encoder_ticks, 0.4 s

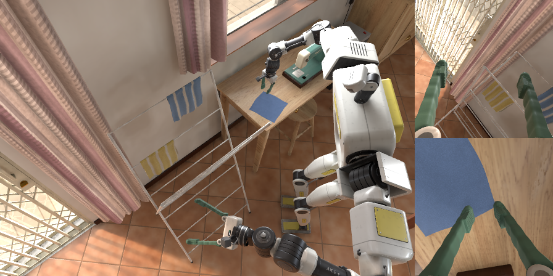R joints 26 74 -34 95 -64 -20 51, 347 -606 824, 4 -4 -100, 70 -71 5, 36. L joints 137 86 -104 110 -29 -6 124, 663 498 1385, 93 -25 -26, -13 -90 41, 124. Torso joints 538. Camera 554 772 2408, 8 -51 -85, -99 -10 -4
2342,2891,1663,3129,1325,1818,2634,36,3608,3024,860,3302,1717,1976,3457,124,538

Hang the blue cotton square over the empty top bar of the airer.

2374,2827,1643,3014,1321,1829,2553,36,3608,3023,860,3302,1718,1976,3457,124,538
